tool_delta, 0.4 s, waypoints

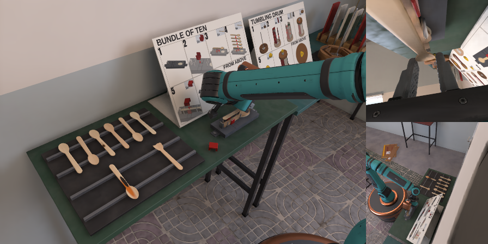R 246 563 761, 60 61 52, -65 0 76, 26. Camera 618, 3 65 76, 100 -4 0

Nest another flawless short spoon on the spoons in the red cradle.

R507500505499500499498
